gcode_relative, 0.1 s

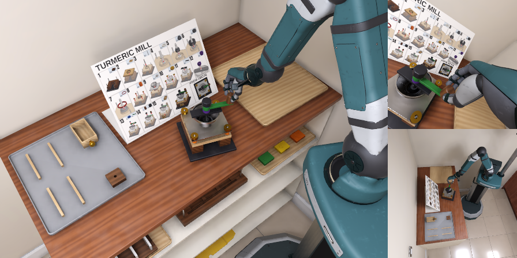R 239 -424 185, 16 2 -99, 14 -99 1, 17, tips 15 31 124, 24 63 125, 6 63 125. Base. Camera 485 351 1029, -10 -61 -78, -99 17 -1

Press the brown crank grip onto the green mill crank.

G91 G1 X0.0 Y0.0 Z0.0 A0.0 B0.0 C0.0 S1.9
